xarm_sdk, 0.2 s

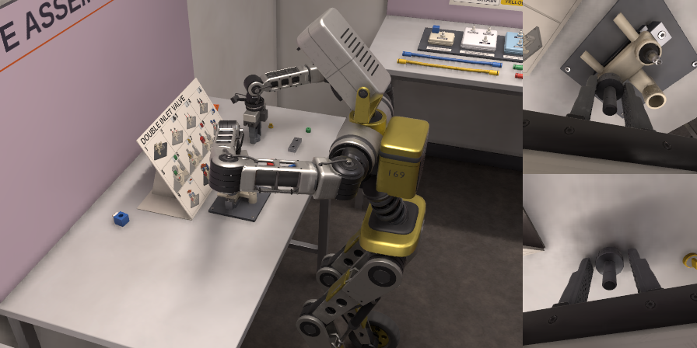R 494 -290 16, 0 0 -100, 2 -100 0, 48. L 423 97 70, 0 0 -100, -84 -54 0, 33. Base. Camera -211 1453 1190, 30 -76 -58, -94 -35 -2
right.set_servo_cartesian([494.0, -290.0, 15.9, -180.0, -0.1, 1.0])
right.set_gripper_position(368)
left.set_servo_cartesian([422.9, 96.8, 70.4, -179.9, -0.1, -57.0])
left.set_gripper_position(255)
base.move(0.0, 0.0, 0.0)

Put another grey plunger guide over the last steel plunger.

right.set_servo_cartesian([494.1, -289.9, 15.9, -180.0, -0.1, 1.0])
right.set_gripper_position(58)
left.set_servo_cartesian([423.5, 97.6, 70.4, -179.9, -0.1, -57.4])
left.set_gripper_position(371)
